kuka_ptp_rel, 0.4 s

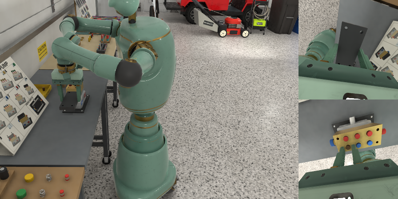R joints 108 5 -94 101 -114 103 76, 383 49 1002, 0 0 -100, -21 -98 0, 21. L joints 127 70 -107 122 -114 114 -88, 398 320 1053, 0 0 -100, 98 -21 0, 58. Torso joints 303. Base. Camera 331 1276 1567, -24 -84 -49, -97 25 4

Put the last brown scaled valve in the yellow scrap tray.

R: PTP_REL {A1 -0.63, A2 -0.25, A3 -0.45, A4 -0.12, A5 -0.46, A6 -0.53, A7 0.37}
L: GRIP(32.7)
